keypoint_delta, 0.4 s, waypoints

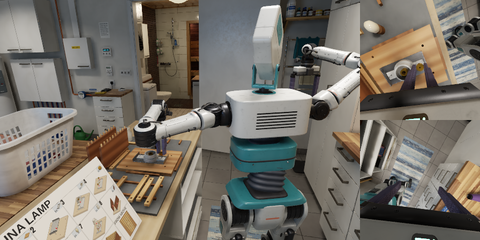R 709 328 1318, 0 100 0, 100 0 9, 128. L -119 564 1114, 0 100 0, 88 0 -47, 26. Base. Camera 647, -1 33 94, 100 3 0

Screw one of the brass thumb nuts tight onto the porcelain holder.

R500501499 L500513500491499505509499495 B500500500
